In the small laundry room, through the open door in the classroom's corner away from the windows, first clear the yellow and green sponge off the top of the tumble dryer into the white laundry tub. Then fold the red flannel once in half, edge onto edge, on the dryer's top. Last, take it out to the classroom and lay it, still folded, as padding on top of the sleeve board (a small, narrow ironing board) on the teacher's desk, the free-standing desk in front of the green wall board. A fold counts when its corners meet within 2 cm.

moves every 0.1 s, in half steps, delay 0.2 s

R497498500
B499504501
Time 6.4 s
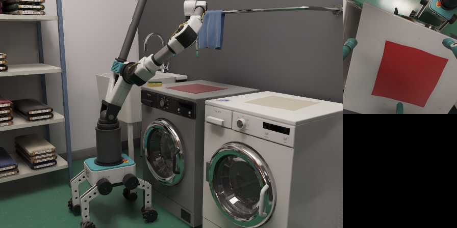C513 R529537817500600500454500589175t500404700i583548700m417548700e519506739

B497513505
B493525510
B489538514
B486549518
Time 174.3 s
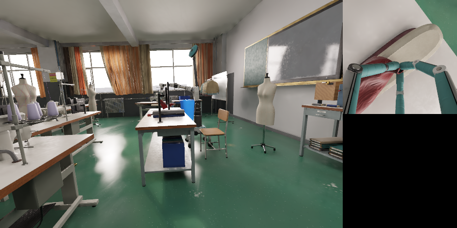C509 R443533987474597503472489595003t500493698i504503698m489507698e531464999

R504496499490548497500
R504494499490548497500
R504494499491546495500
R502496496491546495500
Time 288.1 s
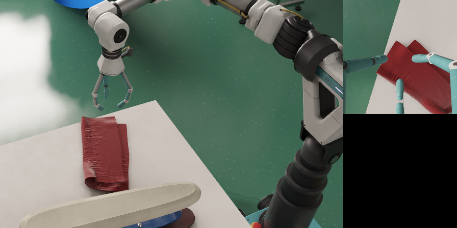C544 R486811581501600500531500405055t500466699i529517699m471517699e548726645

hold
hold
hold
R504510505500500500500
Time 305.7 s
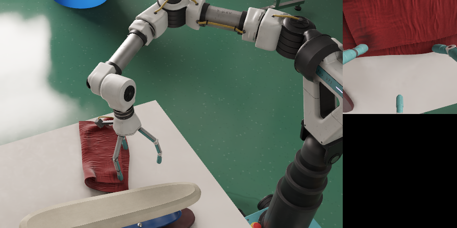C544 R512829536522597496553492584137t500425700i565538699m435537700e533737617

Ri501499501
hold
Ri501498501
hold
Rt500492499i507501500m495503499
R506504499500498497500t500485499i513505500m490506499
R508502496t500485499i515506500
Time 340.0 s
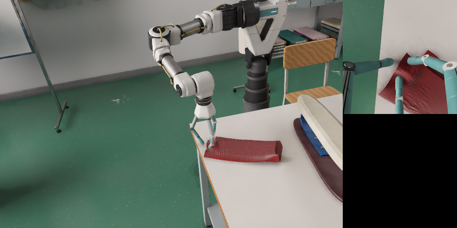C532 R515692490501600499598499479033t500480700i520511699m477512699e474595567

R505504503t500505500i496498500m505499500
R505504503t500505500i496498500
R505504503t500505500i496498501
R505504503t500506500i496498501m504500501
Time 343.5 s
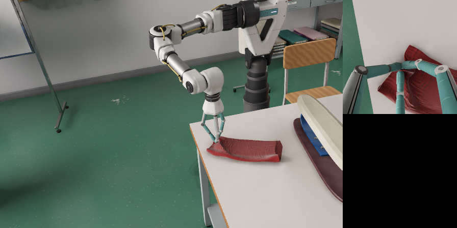C532 R523690492500600500591500460003t500499700i506505699m489508698e476593565

hold
Rt500508496i492494496m506495498
Rt500497498i499498498m501497499
Rt500486500i508503500m497500501
Rt500483500i511505500m495502501
Rt500487500i509505501
Rt500495500
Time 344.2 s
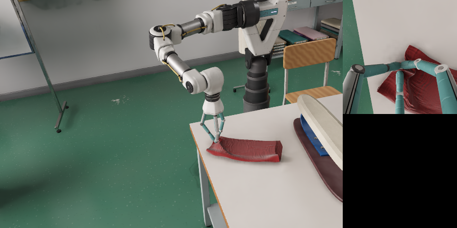C532 R523690492500600500591500460008t500493699i508504698m488507698e476593565

hold
hold
Rt500501500
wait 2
R500496502t500494500i506504500m495503500
Rt500488500i511507500m490506500
R497494503t500489500i510506500m490506500
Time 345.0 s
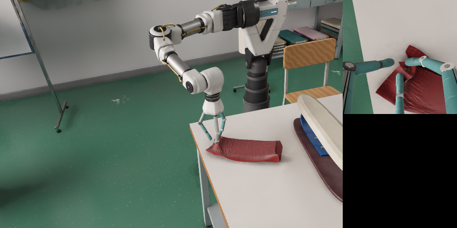C532 R523690492500600500591500460025t500481699i516509699m483509699e476593565

R497494503t500494500
R497494505t500498500
R497494505
hold
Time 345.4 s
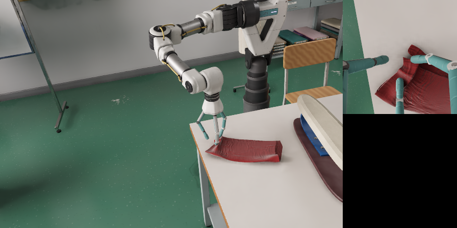C532 R522689492500600500591500460050t500468699i527516699m473516699e476593565

R497494503
R497494503
R497494503
hold
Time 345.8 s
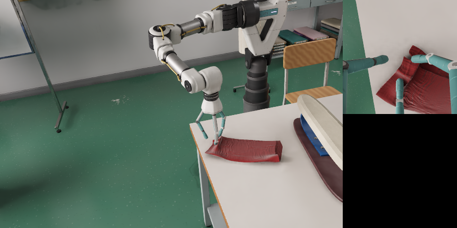C532 R522689493500600500592500460051t500468699i528516699m472516699e475593566

hold
R501496502
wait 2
R501482502
R501466502
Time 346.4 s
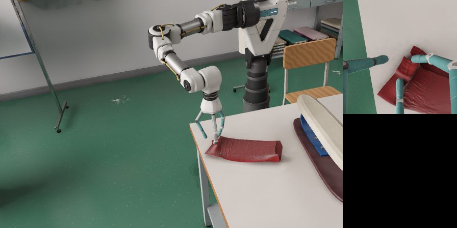C532 R521688493500600500591500460051t500468699i528516699m472516699e475593566

R502448500500498500500
R503440497500496500500
R505442489500488500500
R506450483500482500500
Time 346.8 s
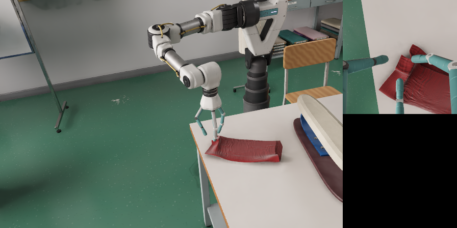C532 R521683493500600500592500460051t500468699i528516699m472516699e474592567

R508460484500480500500
R508472485500482500500
hold
R503492497
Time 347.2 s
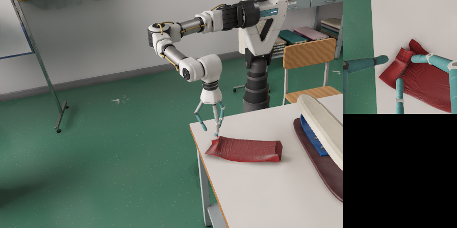C532 R522675490500600500595499469051t500468699i528516699m472516699e475591566

hold
hold
R501496502
hold
R508498502500496500500t500494500i505503500m495503500
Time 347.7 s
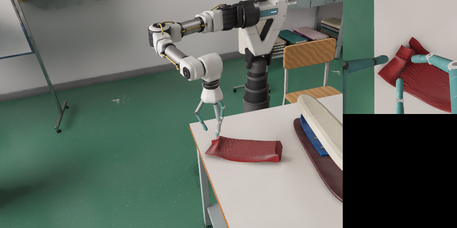C532 R522674489500600500596500472051t500468699i528516699m472516699e476590565

R522500502502490499500t500488500i510506500m490506500
R537504501505484497500t500485500i514508500m486508500
R547506502507480498500t500484500i515509500m485509500
R551506503507478496500t500484500i515509500m485508500e523496467
R551506503507476496500t500484500i515508500m486508500
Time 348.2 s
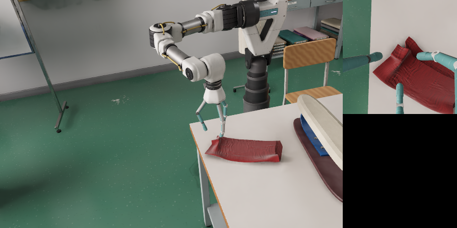C532 R526675489501600502598499478081t500453699i540523699m460523699e477590563

R551504501507476496500t500484500i514508500m486508500
R551506501507476496500t500484500i514508500m486508500
R551506503509478496500t500490500
R551506503507478496500
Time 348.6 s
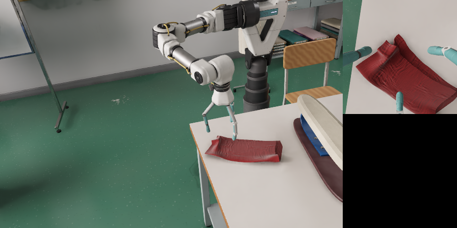C532 R534676489503600507600497492126t500430700i560534700m440534700e481590557

R551506503507478496500m499501500
R549506500507476496500
R551506501507476496500
R551506501507476496500
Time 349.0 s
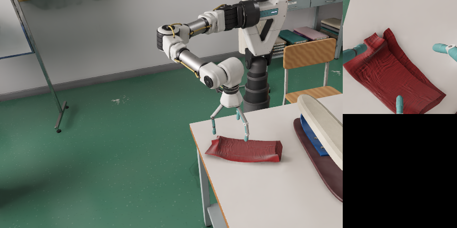C532 R543678489504599512600495505140t500423700i566538700m434538700e486590551

R551506501507478496500
R551504501507478496500
R551504503507478496500
R547506502507480496500
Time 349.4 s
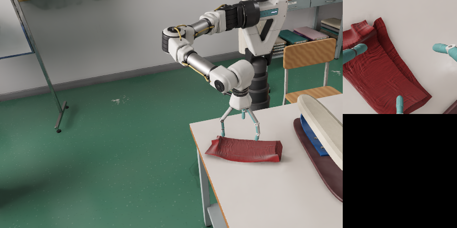C532 R551679489505598517598492519141t500423700i567538700m434538700e491591545

R538504503505484497500
hold
R510498502
hold
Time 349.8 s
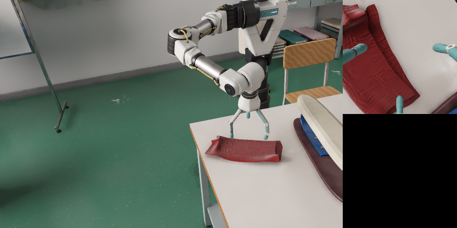C532 R559680489505598522595489529141t500423700i567538700m434538700e497593540

hold
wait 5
R501506502
R501516502
R501526502
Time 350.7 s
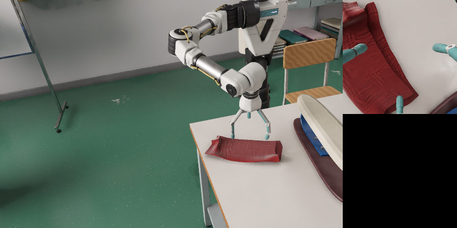C532 R559680489505598522595489530141t500423700i567538700m434538700e498593540

R503528503
R503528503
R503526503
R501526502
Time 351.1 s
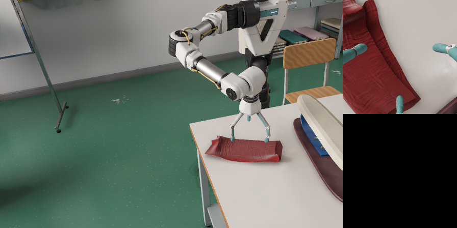C532 R559685489505597522595489530141t500423700i567538700m434538700e498594539

R501524502e508506494
R502516500
hold
hold
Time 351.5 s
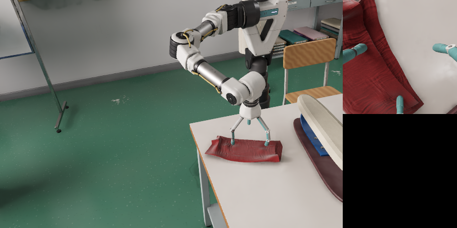C532 R560689489505597522595489530141t500423700i567538700m434539699e499596539

hold
R492504515502494500500m498500500
R484504529502490500500
R477504542502486500500
R473504549502486500500m502499501
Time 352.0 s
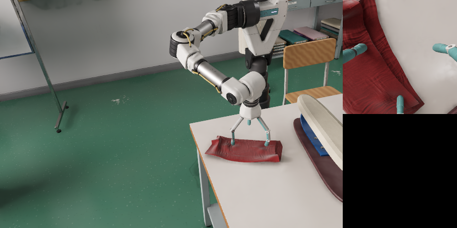C532 R559689489505598521595489530141t500423700i567538700m434539699e499596539

R470504552502484500500
R472504553504484501500m504498501
R470504552504484501500m506497502
R470504552504486501500
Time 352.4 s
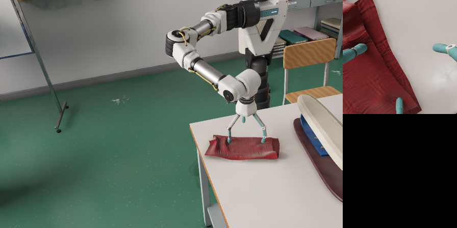C532 R556689496503598521592489538144t500423700i567538700m429540699e494595543

R470504552504484501500m507497502
R470504554504484501500m507497501
R470504552504484501500m507497501
R470504552504484501500m507497501
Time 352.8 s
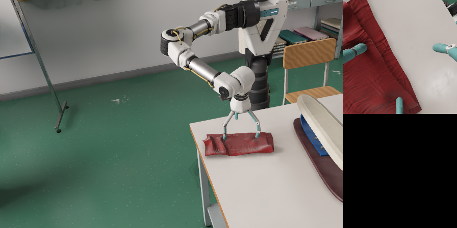C532 R551689504501598521588489546143t500423700i567538700m430539699e488595549

R470504552504486501500
R470504552503486503500
R472504555503486503500
R472504553504484501500
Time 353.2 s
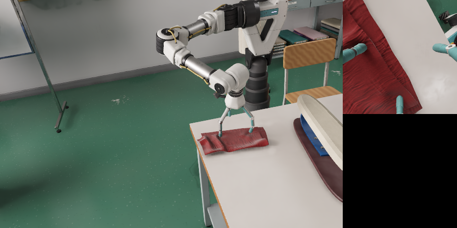C532 R546689512499598521583489554141t500423699i567538700m434538699e483595555

R473504549504486501500
R477504544504486501500m504498502
R483502533
hold
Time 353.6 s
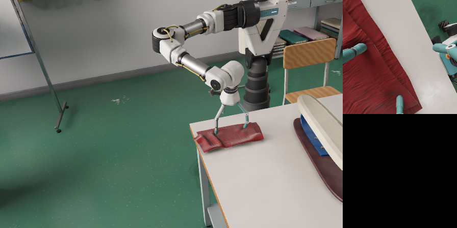C532 R541690519497598520578489561141t500422699i567538700m434538699e478595561

R495504511m505499501
hold
hold
R499486506t500506500i495497500m505498500
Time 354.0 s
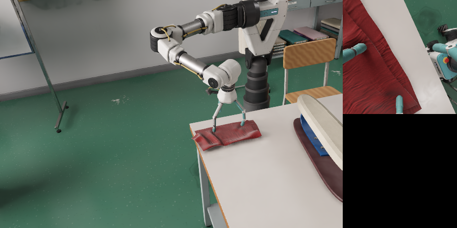C532 R539689523497598520576489564141t500422699i567538700m434538700e477595564

R499464506t500512500i490494500m509495500e497484503
R496434501500506502500t500513500i489494500m510494500
R495410495496514501500t500512500i489494500m510494500
R490410491493526502500t500512500i489494500m510494500
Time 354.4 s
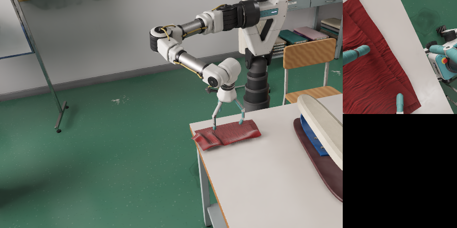C532 R539686523496598521576489564123t500432699i559534699m441534700e476594564

R485420486491536502500t500512500i489494500m510494500
R484434483489540503500t500512500i490494500m510494500
R482442481487542503500t500512500i490494500m510494500
R482446481487542503500t500505500i496497500m509495500
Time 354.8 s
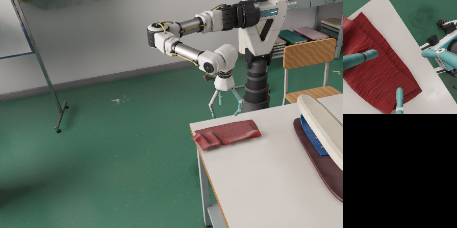C532 R537672521498598517585492552092t500448699i545526699m454527700e474591568

R482446481487544503500t500504500i496498500m504497500
R482446481487544503500t500504500i495497500m504498500
R484446482487542503500t500511499i487492498m511494498
R484448482487540503500t500501500i499500500m501500500
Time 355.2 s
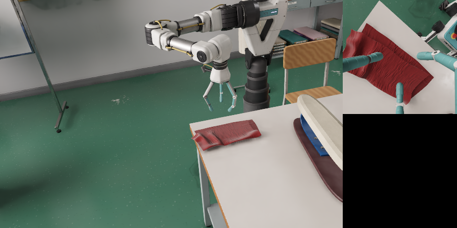C532 R534663517500600510596497529073t500457699i537521699m463521700e472590573

R485454484487536501500t500496500
R489462487489530501500i506504501
R492472492494522500500
R497482497
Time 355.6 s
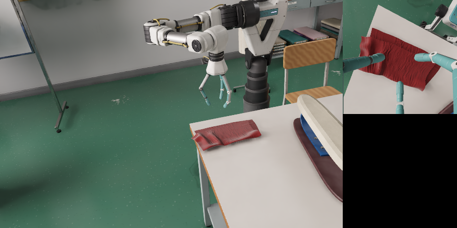C532 R531655513501600502600499506068t500459699i534520699m465520700e470589576

R500490498498506501500
hold
hold
R501498502500500500500
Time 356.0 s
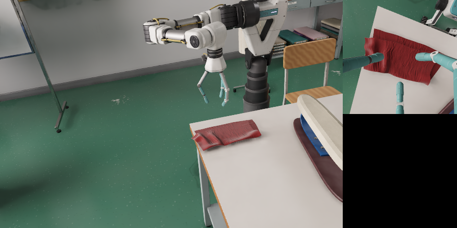C532 R530653512500600500600500499070t500458699i535521699m465521700e470588577

hold
R494504499500498498500t500505500i495497500m505497500
R484514492501496496500t500511500i490494500m510494500
R464532481500492492500t500512500i490494500m510494500
R444550469501488488500t500503500i496497499m505497499
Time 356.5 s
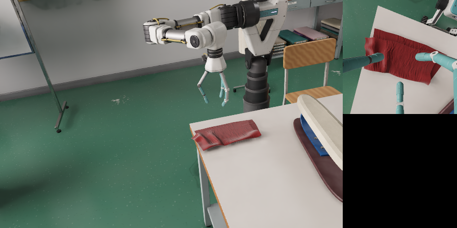C532 R530653512500600500600500499067t500460699i534520700m466520700e470588577

R427566461500484484500t500508498i489493497m512493497
R415574454501482482500t500501500i498499500m502498500
R413578451501482482500t500507499i492496499m507495498
R415574454498482483500t500498501i505503501m495503501
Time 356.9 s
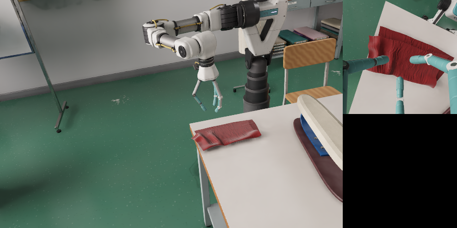C532 R522660507507600501600493505041t500471699i523513698m478513699e468591581

R427564461498484485500t500498501
R443548471499488489500i505503501
R466530481498492493500e503498488
R484514490
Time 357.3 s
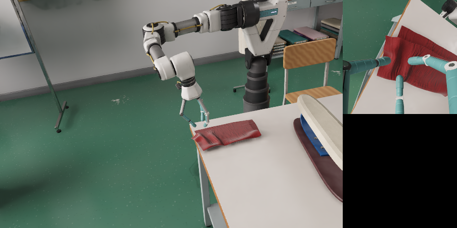C532 R508673499518598503597482515041t500472699i523513699m477513699e468594582

hold
hold
hold
hold
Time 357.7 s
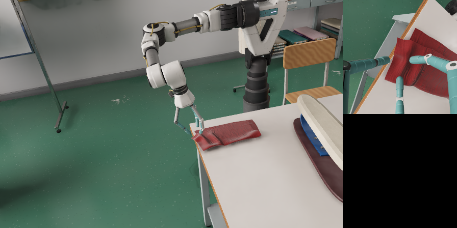C532 R503678496521598503596479519043t500472699i524514699m476514699e468593581

hold
R503496503
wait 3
R499500504501500494500t500503500i498499500m502499500
R497504505503498488500t500505500i497498500m504498500
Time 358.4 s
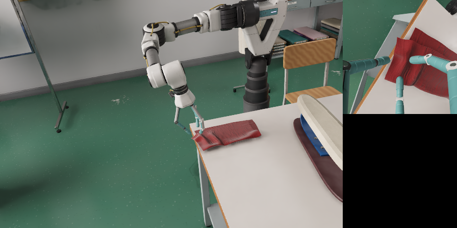C532 R503678496521598503596479519043t500472699i524514699m476514699e468593581

R492510506507496481500i497498500
R488512505507496473500t500503499i496498499m503498499
R486516507508496467500t500508498i490494498m510494498
R484520506509494463500t500501500i500500501m501500500
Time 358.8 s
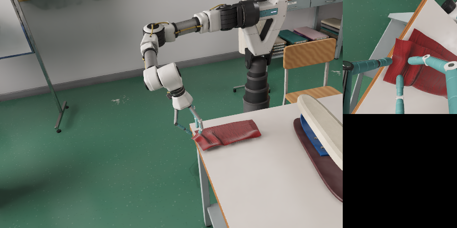C532 R503679497528596505594472520035t500477699i521512699m480512699e468594581

R482522508510494461500t500497501m497502501
R484522506510494461500
R486520505507496465500
R490518506505496470500
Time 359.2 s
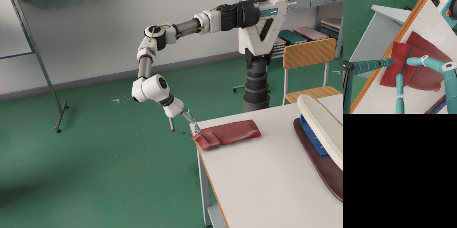C532 R501682498548587512585451520032t500478699i520511700m481511699e469596578

R499520506503498480500
R504524507503498488500
R511526507
R511526505500500498500
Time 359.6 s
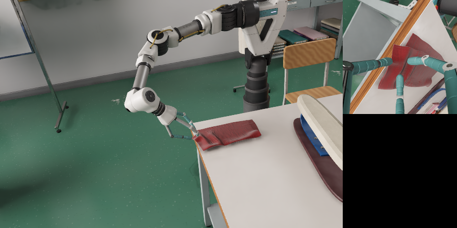C532 R500685499561578516575437520034t500477699i520512700m480512699e472600573

R511524505
R511522505
R509514504
hold
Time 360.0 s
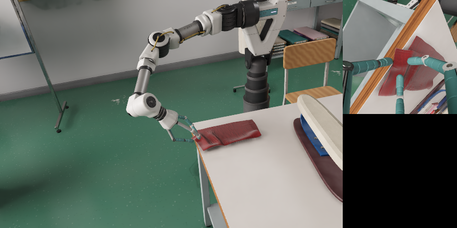C532 R502690499562576517574435520034t500477699i520512700m480512699e473602571

hold
R503498503
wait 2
Rt500504501i495497500m503498501
hold
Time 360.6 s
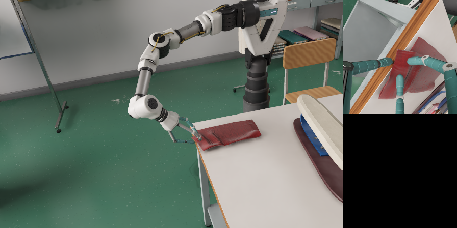C532 R503692499562576516574436520034t500477699i520512700m480512699e473603571

Rt500505500i495497500m504497500
Rt500507500i495497500m505497500
Ri495497500m505497500
Rt500506500i495497500m505497500
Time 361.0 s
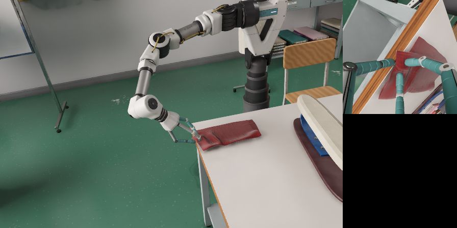C532 R503692499562577516574436520023t500482700i515509700m484509700e473603571

Rt500501499i495497499m505497499
Ri494496499m506497499
hold
Ri495497500m505498500
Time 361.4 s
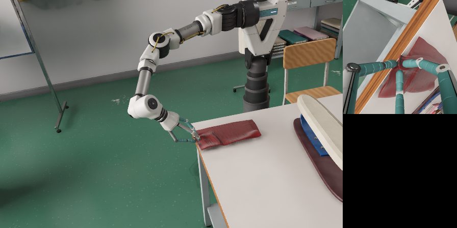C532 R503692499562577516574436520013t500487700i510506700m489506700e473603571

Ri495497500m505498500
Ri494497499m505497499
Ri493496499m506497499
Ri493496499m507497499
Ri497499499
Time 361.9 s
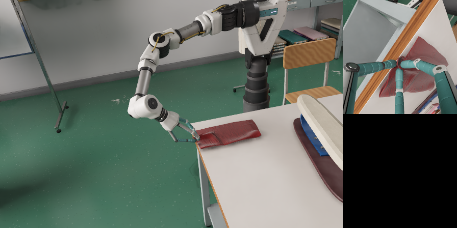C532 R503692499562576516574436520008t500486699i507504701m491503701e473603571

Rt500504499i491495496m509496496
Rt500511496i483491492m517492492
Rt500516494i475487488m523488488
Rt500516494i475486487m524488488
Rt500511496i480490491m518491492
Rt500505499i487494495m512495496
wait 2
R506488501494494507500
R509480498490490514500t500506498i486492494m514494494
R514468495484484521500t500508497i484492493m515493493
R516464494482482524500t500506498i486493495m513495495
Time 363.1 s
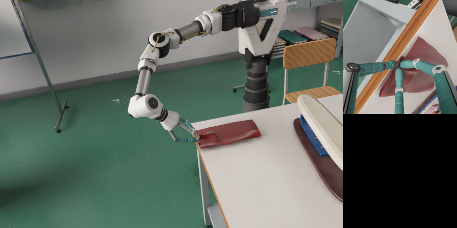C532 R503691499561578516575437522005t500488699i507503701m492503700e473603571

R516460494479480526500t500507498i485492494m514494495
R516460494479480526500t500508497i484492493m515493493
R514464495482482524500m515494494
R513470497484484521500
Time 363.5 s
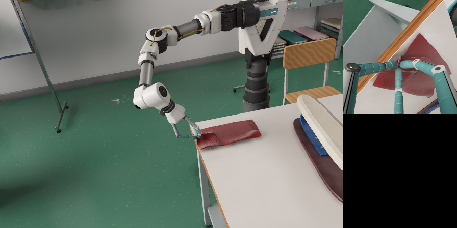C532 R504687498547587513579451536005t500489699i506503701m492502700e471598575

R509480498t500507498i485493494
hold
R503494503500498502500
R501496502i486493494
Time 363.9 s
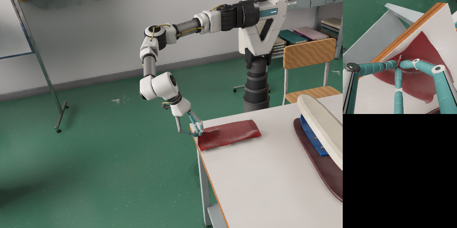C532 R505683496537593509581463546005t500488699i506503700m492502700e469596577

Rm514495495
hold
R502496500500498500500
R507490498497490503500
R510482492492480506500
